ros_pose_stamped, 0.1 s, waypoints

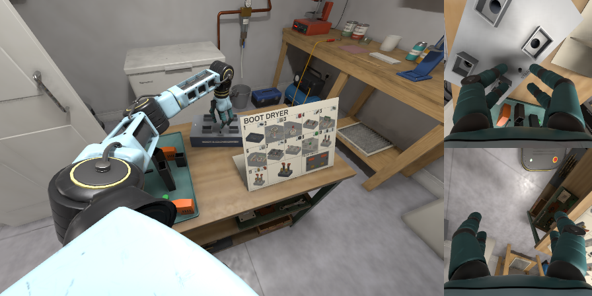R 382 -260 314, 0 0 -100, 0 100 0, 112, tips 19 -66 131, 19 66 131, -19 66 131, -19 -66 131. L 542 445 137, 0 0 -100, -18 -98 0, 33, tips 19 25 131, 19 -24 131, -19 -25 131, -19 24 131. Base. Head 42 48. Camera 112 53 605, 49 45 -75, 67 -74 0
right_pose: {position: {x: 0.3817, y: -0.2601, z: 0.3136}, orientation: {x: -0.001, y: -1.000, z: -0.001, w: 0.001}}
right_gripper: {position: 0.1117}
right_thumb: {thumb_x: 0.0186, thumb_y: -0.0658, thumb_z: 0.1312}
right_index: {index_x: 0.0186, index_y: 0.0657, index_z: 0.1312}
right_middle: {middle_x: -0.0186, middle_y: 0.0657, middle_z: 0.1312}
right_ring: {ring_x: -0.0186, ring_y: -0.0657, ring_z: 0.1312}
left_pose: {position: {x: 0.5416, y: 0.4455, z: 0.1366}, orientation: {x: -0.996, y: 0.090, z: 0.001, w: 0.002}}
left_gripper: {position: 0.0333}
left_thumb: {thumb_x: 0.0187, thumb_y: 0.0255, thumb_z: 0.1310}
left_index: {index_x: 0.0186, index_y: -0.0240, index_z: 0.1312}
left_middle: {middle_x: -0.0186, middle_y: -0.0245, middle_z: 0.1312}
left_ring: {ring_x: -0.0186, ring_y: 0.0242, ring_z: 0.1311}
base: {forward: 0.0000, left: 0.0000, turn_left: 0.000}
head: {pan: 0.734, tilt: 0.839}

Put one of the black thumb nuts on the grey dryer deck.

right_pose: {position: {x: 0.3811, y: -0.2600, z: 0.3138}, orientation: {x: -0.001, y: -1.000, z: -0.001, w: 0.000}}
left_pose: {position: {x: 0.5312, y: 0.4562, z: 0.1382}, orientation: {x: -1.000, y: 0.010, z: 0.002, w: 0.002}}
left_gripper: {position: 0.0343}
left_thumb: {thumb_x: 0.0187, thumb_y: 0.0259, thumb_z: 0.1310}
left_index: {index_x: 0.0186, index_y: -0.0260, index_z: 0.1310}
left_middle: {middle_x: -0.0186, middle_y: -0.0254, middle_z: 0.1314}
left_ring: {ring_x: -0.0186, ring_y: 0.0250, ring_z: 0.1313}
base: {forward: -0.0004, left: 0.0002, turn_left: 0.000}
head: {pan: 0.726, tilt: 0.839}
